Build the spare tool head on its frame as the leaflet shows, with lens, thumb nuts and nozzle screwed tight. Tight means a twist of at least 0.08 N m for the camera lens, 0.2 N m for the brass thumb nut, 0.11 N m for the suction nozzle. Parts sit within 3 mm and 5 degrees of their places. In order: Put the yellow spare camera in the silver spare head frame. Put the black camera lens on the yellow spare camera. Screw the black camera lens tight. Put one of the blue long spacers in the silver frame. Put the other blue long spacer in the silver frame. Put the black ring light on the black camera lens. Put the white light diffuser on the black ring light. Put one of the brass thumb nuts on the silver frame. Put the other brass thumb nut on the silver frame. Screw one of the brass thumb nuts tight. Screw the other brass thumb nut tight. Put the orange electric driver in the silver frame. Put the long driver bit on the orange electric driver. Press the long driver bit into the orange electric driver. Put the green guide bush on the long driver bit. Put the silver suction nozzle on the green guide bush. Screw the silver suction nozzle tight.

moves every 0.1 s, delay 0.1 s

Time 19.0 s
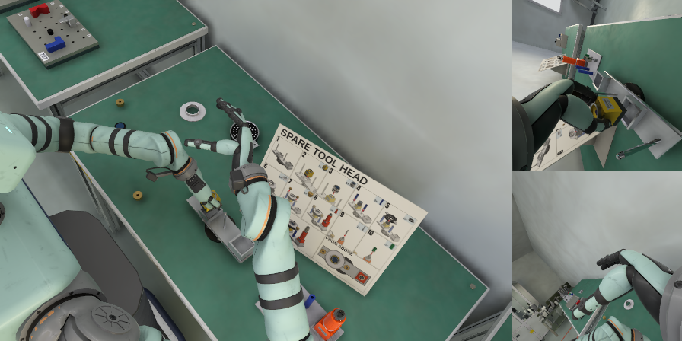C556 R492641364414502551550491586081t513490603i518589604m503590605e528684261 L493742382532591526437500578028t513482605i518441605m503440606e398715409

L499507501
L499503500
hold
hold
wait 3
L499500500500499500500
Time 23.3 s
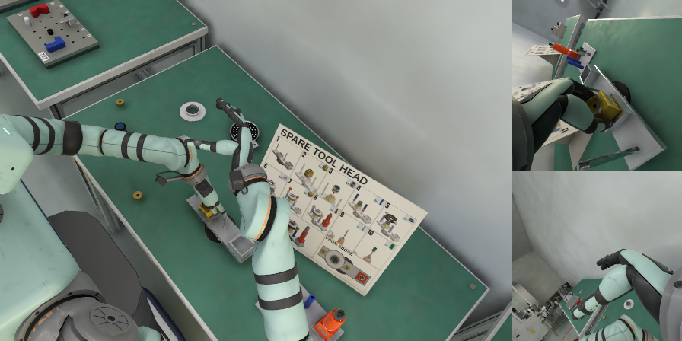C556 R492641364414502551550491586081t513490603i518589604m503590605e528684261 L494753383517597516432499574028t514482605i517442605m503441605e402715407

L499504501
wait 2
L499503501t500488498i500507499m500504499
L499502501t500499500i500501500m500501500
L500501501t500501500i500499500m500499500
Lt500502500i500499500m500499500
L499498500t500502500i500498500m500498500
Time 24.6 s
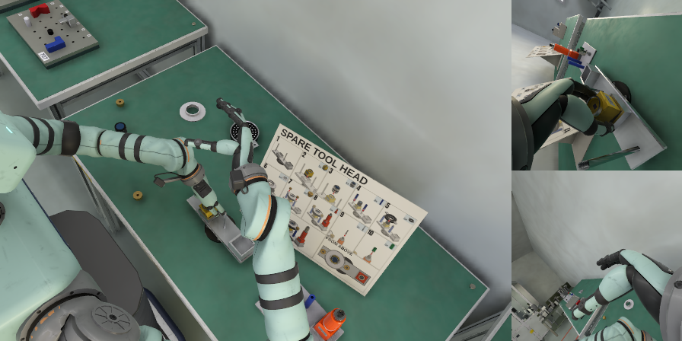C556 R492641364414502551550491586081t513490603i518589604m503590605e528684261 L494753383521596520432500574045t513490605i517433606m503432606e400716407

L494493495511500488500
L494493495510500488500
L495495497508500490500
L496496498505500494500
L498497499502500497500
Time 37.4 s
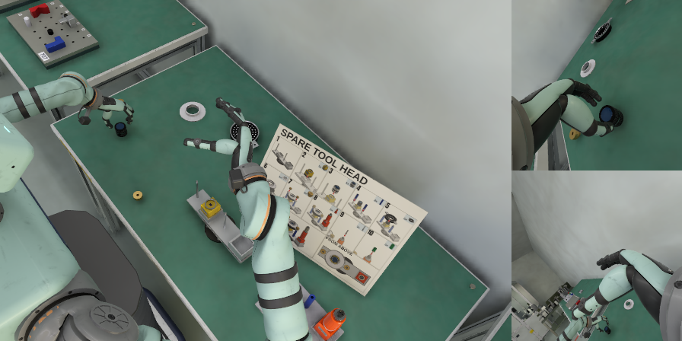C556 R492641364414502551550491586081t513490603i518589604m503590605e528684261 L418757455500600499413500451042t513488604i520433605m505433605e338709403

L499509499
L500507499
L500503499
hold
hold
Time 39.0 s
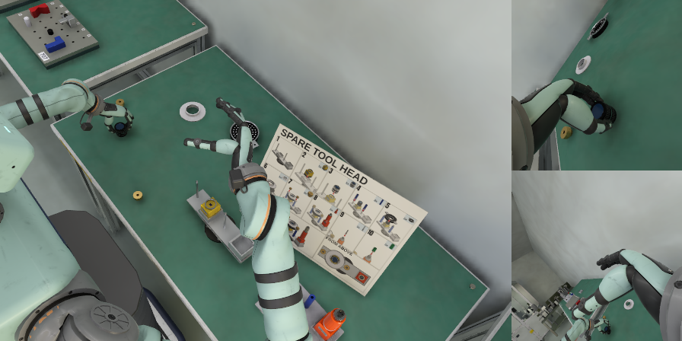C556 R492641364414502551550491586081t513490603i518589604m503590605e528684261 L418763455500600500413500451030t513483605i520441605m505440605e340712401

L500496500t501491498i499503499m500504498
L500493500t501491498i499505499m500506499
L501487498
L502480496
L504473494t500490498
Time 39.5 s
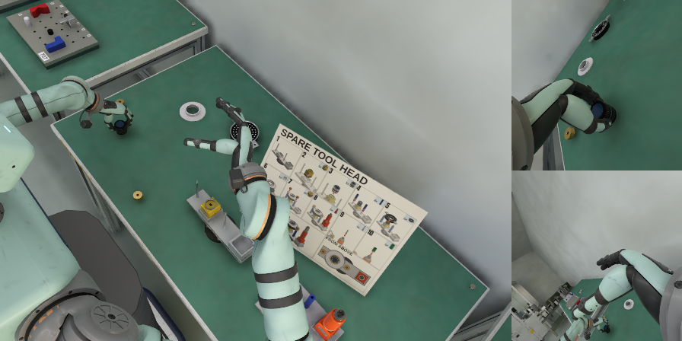C556 R492641364414502551550491586081t513490603i518589604m503590605e528684261 L419759454500600500413500451028t513482604i520441605m505441606e339711401

L507467491t500489498m500506498
L511462488t500487498i500505499
L514458485i500506499m500507498e502490513
L517456482e506490515
L520455480t501487497
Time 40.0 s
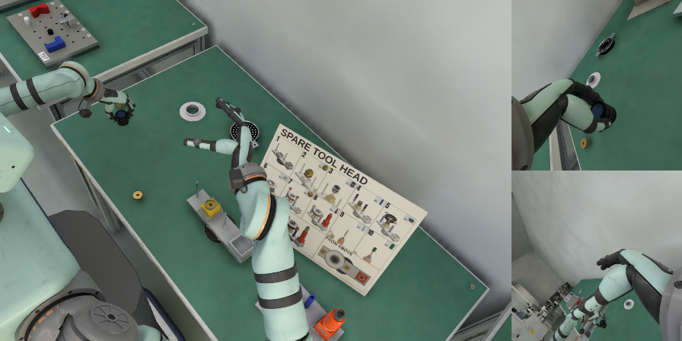C556 R492641364414502551550491586081t513490603i518589604m503590605e528684261 L424740449500600500413500451028t513482605i520441605m506441606e338705407

L524458476
L527463472
L531469468
L534477465e536500518
L535485464e542506513
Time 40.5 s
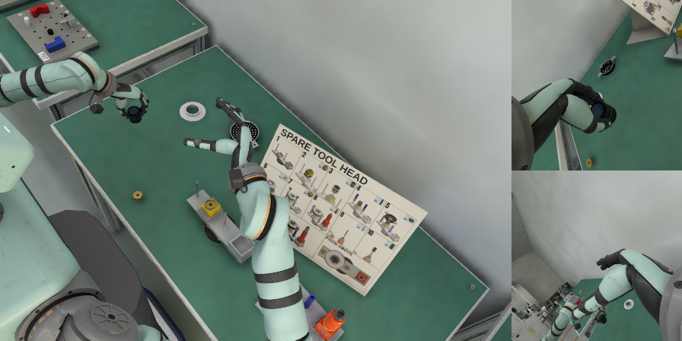C556 R492641364414502551550491586081t513490603i518589604m503590605e528684261 L440721434500600500413500451027t513481605i521442605m506441606e347699418

L536491463e545509510
L537495462e548510506
L537497461e551510501
L537498461e551510496
L537500461e551510492
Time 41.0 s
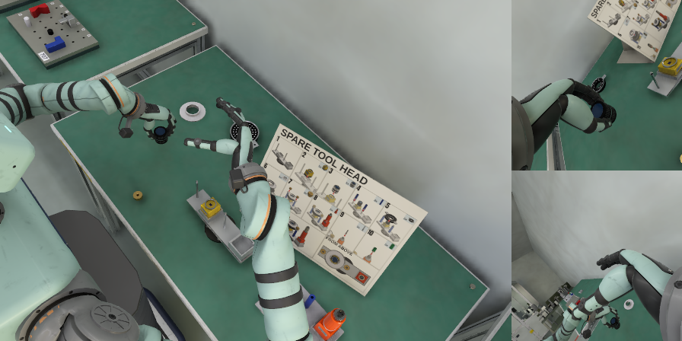C556 R492641364414502551550491586081t513490603i518589604m503590605e528684261 L461718415500600500413500451027t513481605i521442605m506441606e372703423

L537502462e549510488
L536506462
L535511463
L533516465
L530520469
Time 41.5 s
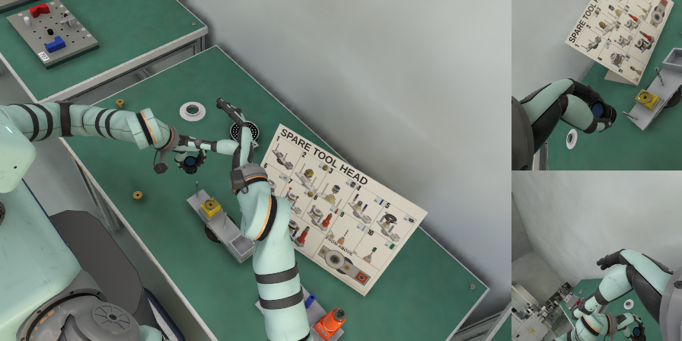C556 R492641364414502551550491586081t513490603i518589604m503590605e528684261 L482722395499600500413499451027t513481605i521441605m506441606e399708416

L525524474
L518525480500500499500
L511523487
L506518493
L501512497
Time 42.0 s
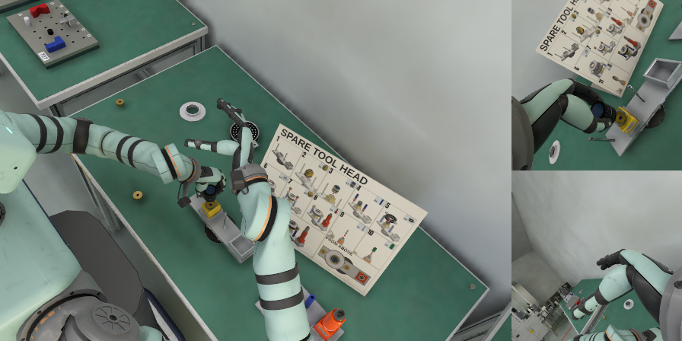C556 R492641364414502551550491586081t513490603i518589604m503590605e528684261 L493735383499600500413500451027t513481605i521441605m506441606e410712407

L499506499
hold
hold
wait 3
L498499501
hold
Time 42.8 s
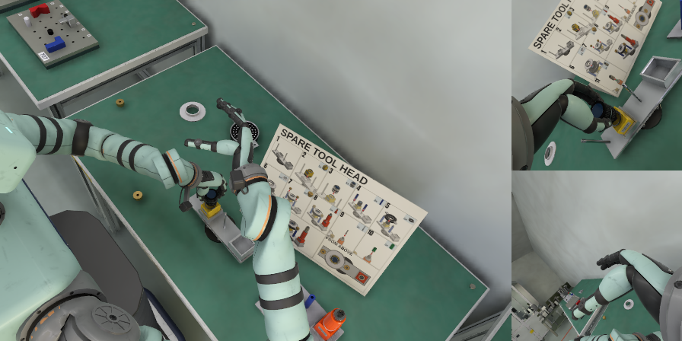C556 R492641364414502551550491586081t513490603i518589604m503590605e528684261 L494738383500600500413500451027t513481605i521441605m506441606e409713406

L498498501
hold
hold
Lt502487497m499508497
hold
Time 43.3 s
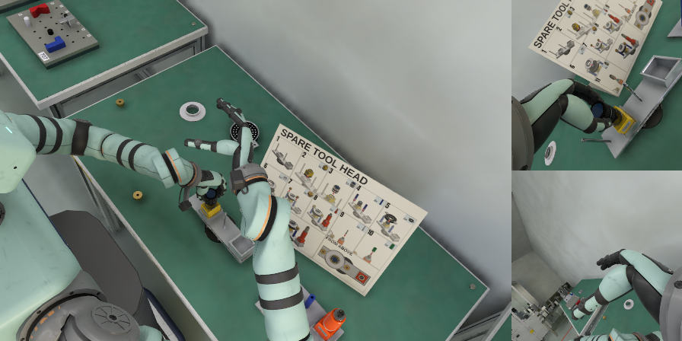C556 R492641364414502551550491586081t513490603i518589604m503590605e528684261 L494738383500600500413500451027t513481605i521441605m506441606e409713406

hold
L499500500
L498502499
L498504499
L498504499
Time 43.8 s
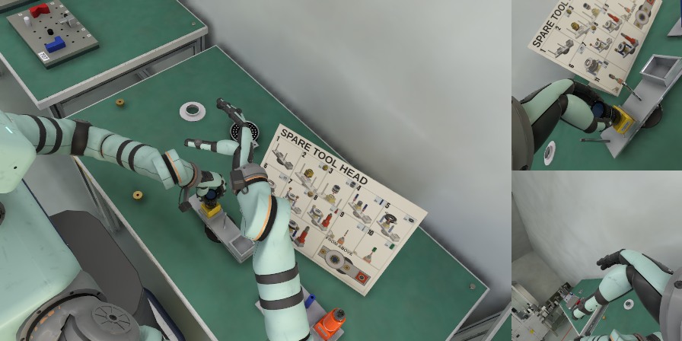C556 R492641364414502551550491586081t513490603i518589604m503590605e528684261 L493739383500600500413500451027t514481605i521442605m505441605e409713406

L498504499
L498504500
L499503500
L499502500
L499501499
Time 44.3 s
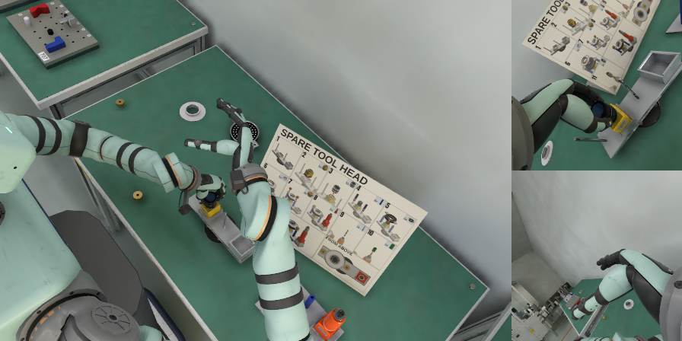C556 R492641364414502551550491586081t513490603i518589604m503590605e528684261 L493742383500600500413500451027t514481605i521441605m505441605e408714406

L498500500t499488497i498506499m501507498
L498500500
hold
L498500500500502500500
L498500500500512500500
L498500500500524500500
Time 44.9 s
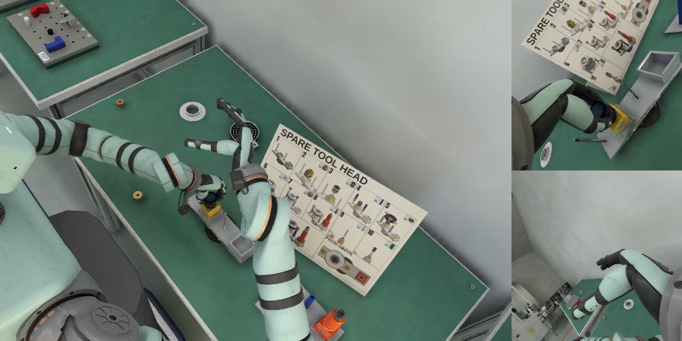C556 R492641364414502551550491586081t513490603i518589604m503590605e528684261 L493742383500600500411500454027t514481604i520441606m506441605e408714406

L498500500500536500500
L498500500500546500500
L497500500499551500500
L498500501499553501500
L498500501499554500500t501489498i500505499m500507498
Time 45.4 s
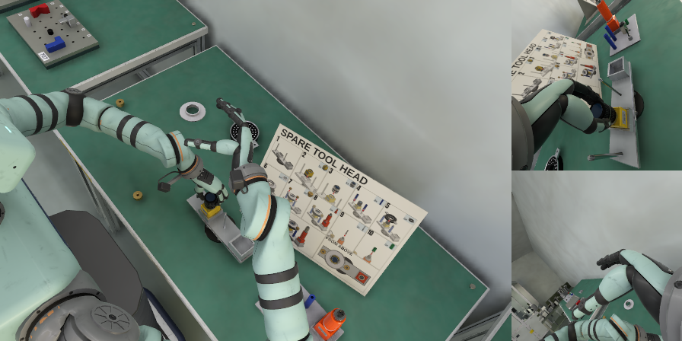C556 R492641364414502551550491586081t513490603i518589604m503590605e528684261 L493743383500600501405500530027t512481604i520441606m506441605e404702420

L498500502499554500500
L499499502499554500500e528491491
L499499501499554501500
L499499501499555501500
L499499500500555500500
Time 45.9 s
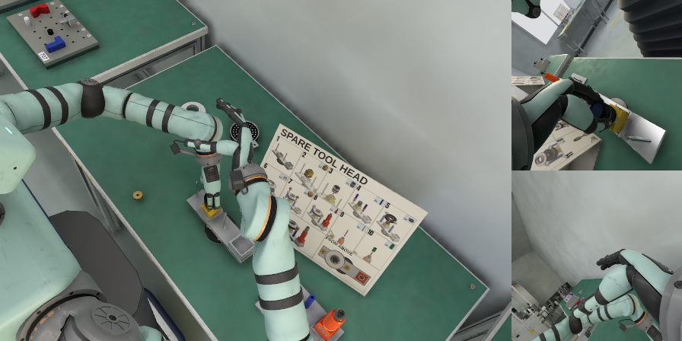C556 R492641364414502551550491586081t513490603i518589604m503590605e528684261 L493742383500600500476500597027t513481604i520441606m506440605e417692420

L499499500500554500500
L499499500500554500500
L499499500501555500500
L499499500501555500500
L499499500501554500500
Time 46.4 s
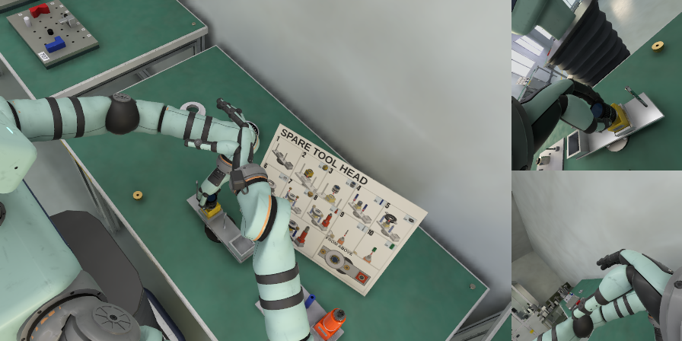C556 R492641364414502551550491586081t513490603i518589604m503590605e528684261 L493743383500600499570501571027t513481604i520441606m506441606e439684403

L499499500501554500500
L499499500501555500500e512491478
L499498500501554500500e507489492
L499498500501545500500e503490501
L498499500501534500500
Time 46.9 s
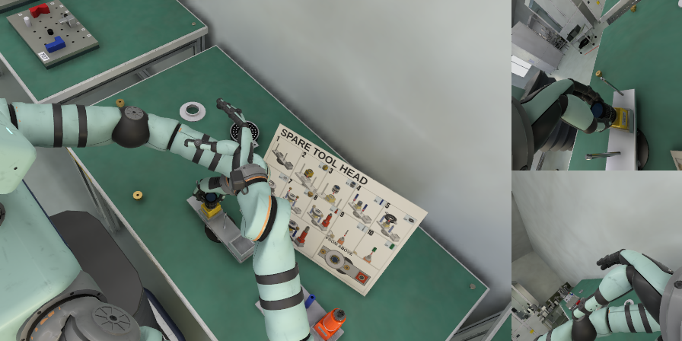C556 R492641364414502551550491586081t513490603i518589604m503590605e528684261 L494742383500600499598500479027t513481604i521441606m506441606e448679390

L498499500500519500500e500497503
L498499500500506500500
hold
hold
L499499500500499500500t500492499i499504499m500505499
L498499500500496500500t500497500i500501500m500502500
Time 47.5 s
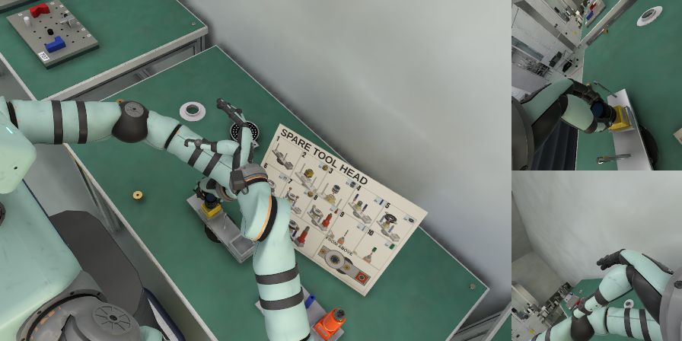C556 R492641364414502551550491586081t513490603i518589604m503590605e528684261 L494743383500600500590500456027t513481604i520441606m506441605e448677392

L498499500500490500500t500501500i500499500m500499500
L498499500500484500500t500501500i500498500m500499500
L498499499500474500500t500502500i500498500m500498500
L498498499500464500500t500502500i500497500m500498500
L498498500500456499500t500503500i500497500m500497500
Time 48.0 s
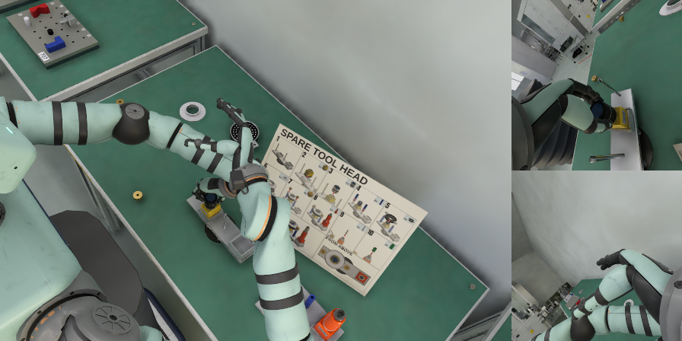C556 R492641364414502551550491586081t513490603i518589604m503590605e528684261 L493743383499600500598501481031t513483605i521440606m506439606e449677390

L498498500500450499500t500502500
L498499501500448500500t500501500i500498500
L498498501499448500500
L497498500499448499500e472513543
L498498501500447499500t500499500i499500500
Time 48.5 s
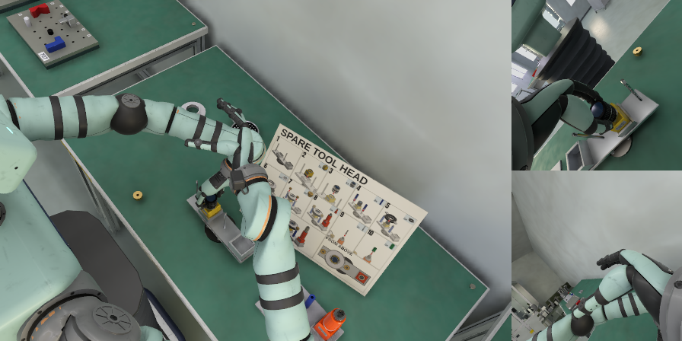C556 R492641364414502551550491586081t513490603i518589604m503590605e528683261 L494743383499600500574500567037t513486605i521436606m506436606e444678399

L498498501499447500500
L498498500499448499500
L498499500500447499500
L498499501499447499500
L498499501499448498500
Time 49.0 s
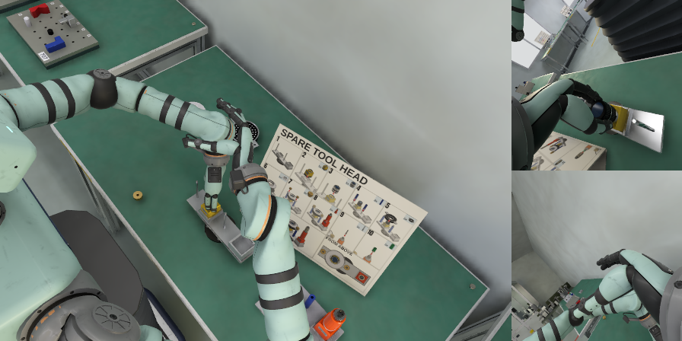C556 R492641364414502551550491586081t513490603i518589604m503590605e528684261 L494743383499600501483499599036t513485605i520436606m506436606e424683421

L498498500500448499500
L498498499500449499500e482494512
L497498497500451499500e482517502
L498498497500450498500
L500498499501447498500
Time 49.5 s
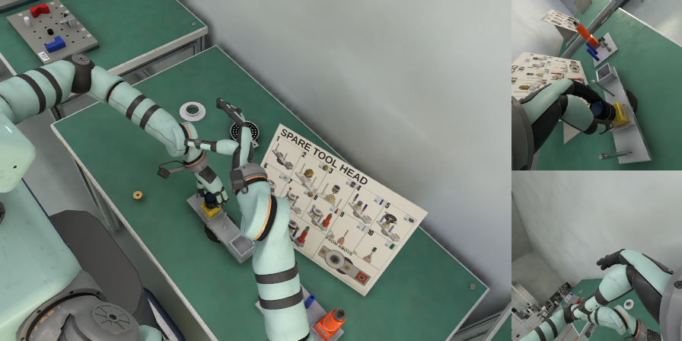C556 R492641364414502551550491586081t513490603i518589604m503590605e528684261 L493743383498600500409498542036t513485605i520436606m506436606e410683428

L500497500501447498500
L500497500501447498500
L500497499502447499500
L500497499502447499500
L499497499502447499500
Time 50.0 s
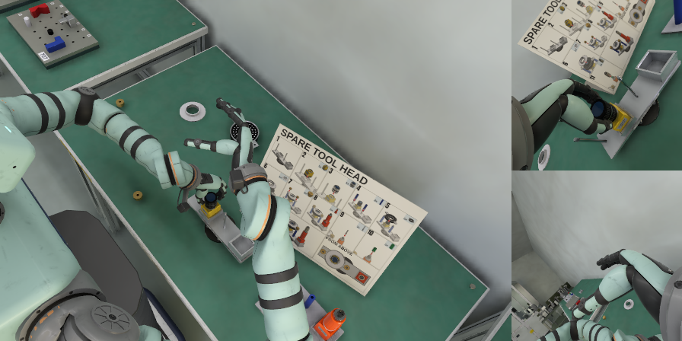C556 R492641364414502551550491586081t513490603i518589604m503590605e528684261 L493743383499600498416498446036t513485605i520436606m506436606e414700417

L499497499502448500500
L499498499502455500500
L498498499503465500500e512519446
L498498499503480500500
hold
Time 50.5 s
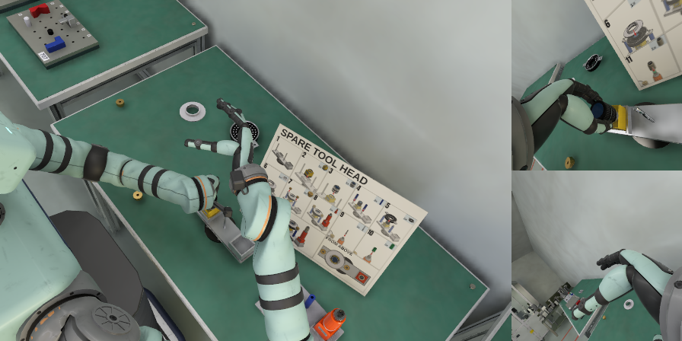C556 R492641364414502551550491586081t513490603i518589604m503590605e528684261 L493743383500600499487499401036t513485605i520436606m506436606e422716387

hold
hold
L498498500500500500500t500497500i500503500m499504500
Lt500494500i500506500m499506500
Lm500506500
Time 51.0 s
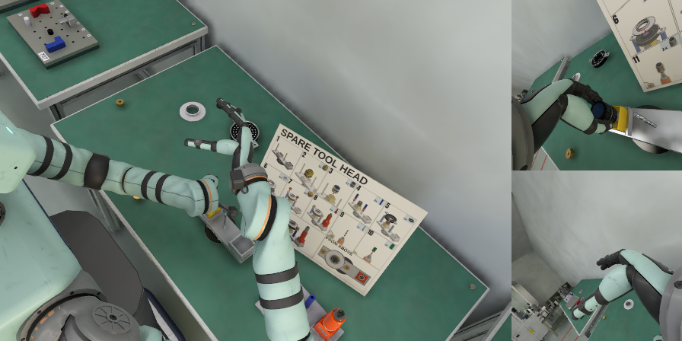C556 R492641364414502551550491586081t513490603i518589604m503590605e529684261 L493743383500600500493500400035t513485605i520437606m506436606e423717383

Lt500500499i500506500m500506500
Lt500497499i500503499m500502499
Lt500492498i500504499m500503498
Lt501486498i500504499m500504498
Lt501486497i499505499m500505498
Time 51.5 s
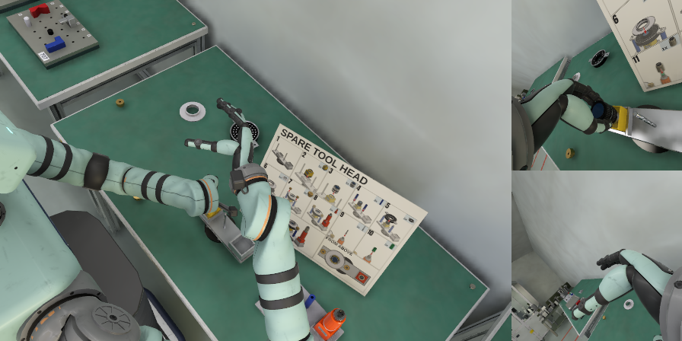C556 R492641364414502551550491586081t513490603i518589604m503590605e529684261 L493743383500600500493500400029t513483604i520441606m505441605e423717383

L499498500500501500500
L499498500500510500500i499506498e497495518
L499498500500522499500
L499498501499535500500t501489498e491476557
L498499502499545501500
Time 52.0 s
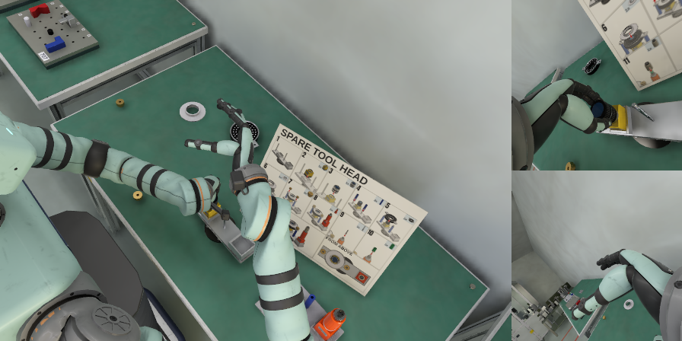C556 R492641364414502551550491586081t513490603i518589604m503590605e529684261 L494743383500600501470501405027t513481604i520441605m505441605e422714392

L498499501499551500500
L499498500499554500500
L499498500499555500500
L499499500499555500500
L498499500499555500500
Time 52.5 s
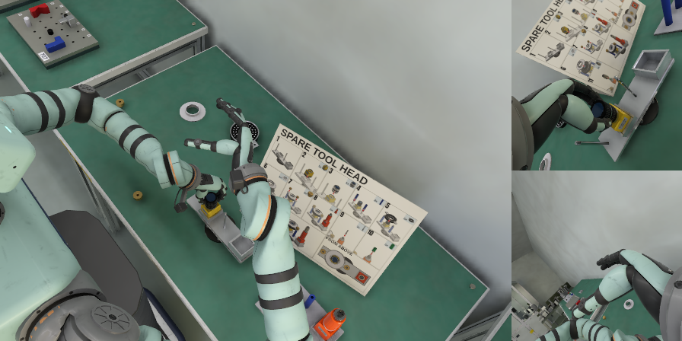C556 R492641364414502551550491586081t513490603i518589604m503590605e528684261 L493743383499600501404500471027t513481604i520441605m505441605e412697419

L498499499498555501500
L498499500498553501500
L499499501499550500500
L500499501499550499500
L500499500498553500500
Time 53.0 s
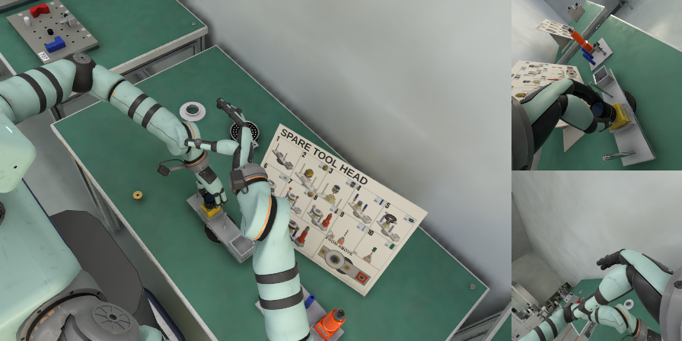C556 R492641364414502551550491586081t513490603i518589604m503590605e528684261 L493743383499600502424498565027t513481604i520441605m505441605e412680429

L499498499498555500500
L498498499499555500500
L498499499499555500500
L499499498500555501500
L498499498501555501500
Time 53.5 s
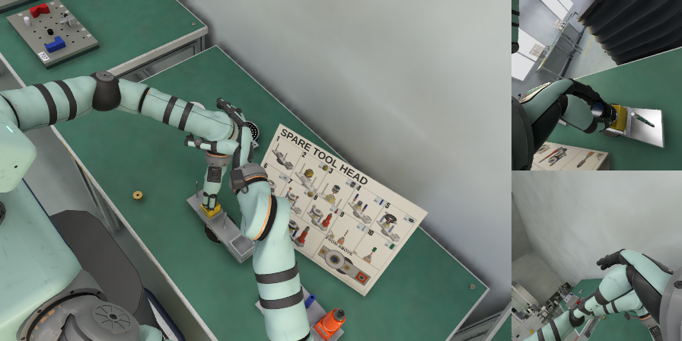C556 R492641364414502551550491586081t513490603i518589604m503590605e528684261 L493743383500600499516501599027t513481604i520441605m505441605e428683417

L498498499501555500500
L498498499500554500500
L497499500501555501500
L497498500501555500500e519493465
L498498500501554500500
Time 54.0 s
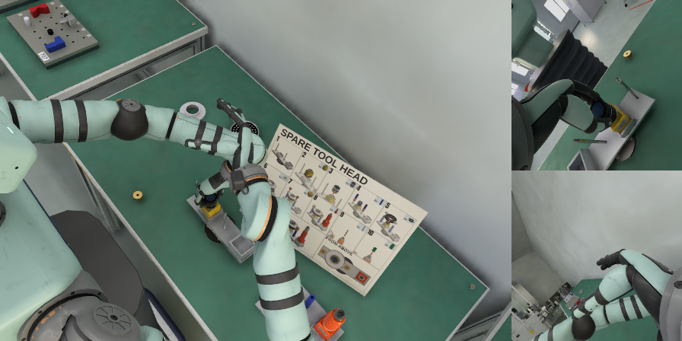C556 R492641364414502551550491586081t513490603i518589604m503590605e528684261 L493743383500600499593500537027t514481604i520441605m505441605e446680395

L498498500501548500500
L498498501501539500500
L498498501501524500500
L498498500501509500500
hold
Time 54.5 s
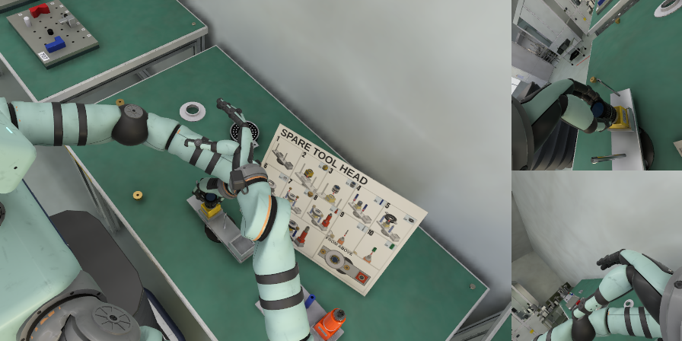C556 R492641364414502551550491586081t513490603i518589604m503590605e528683261 L493743383500600500595500470027t514481604i520441605m505441605e448679391

hold
L498499500500498500500t499493498i499504499m500503499
L498499500500496500500t500498500i500501500m500501500
L498498500500491500500t500501500i500499500m500499500
L499498500500484500500t501501500i500498500m500498500
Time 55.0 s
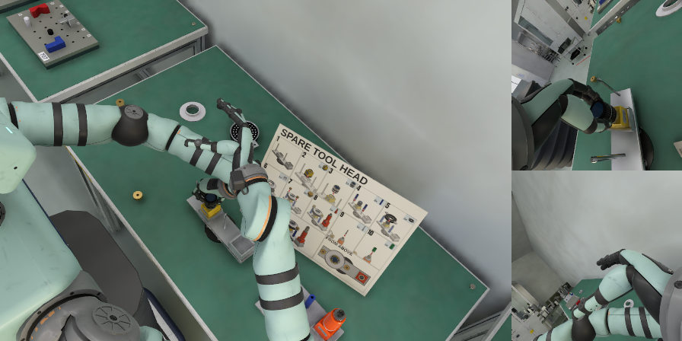C556 R492641364414502551550491586081t513490603i518589604m503590605e528683261 L493743383500600500597500474029t513482604i520441605m505441605e448679391

L499498500500475500500t501501500i500497500m500498500
L498498500500465500500t501502500i500497500m500497500
L498498501500457500500i500498500
L498499501500452500500m500498500
L498499500500449499500t500501500e486501532
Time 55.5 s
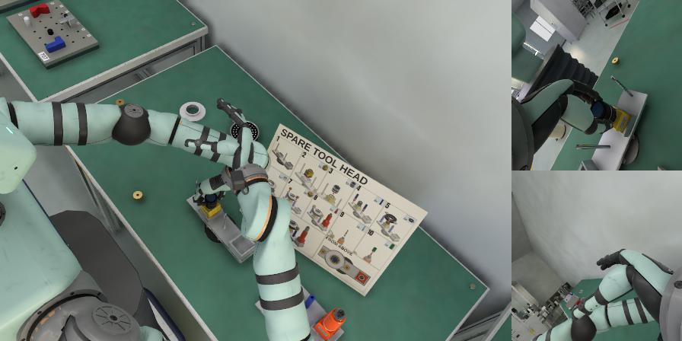C556 R492641364414502551550491586081t513490603i518589604m503590605e528683261 L494743383499600501594500535035t514485605i520437605m505437605e448678391

L498498500499449499500t499500500
L497498501499449499500
L497498501499449500500
L498498500499449500500e464504539
L498499500499449499500
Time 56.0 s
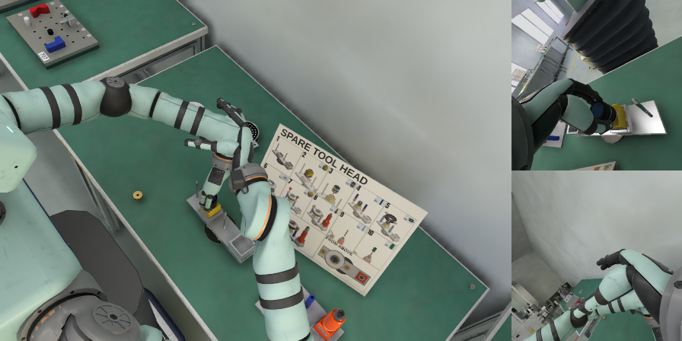C556 R492641364414502551550491586081t513490603i518589604m503590605e528684261 L493743383499600501524499597035t513485605i520437605m505437605e435680411

L498499500499449499500
L498498500500449499500
L498499500500450499500e475484522
L498499500500451498500
L497498499499454499500e489487510
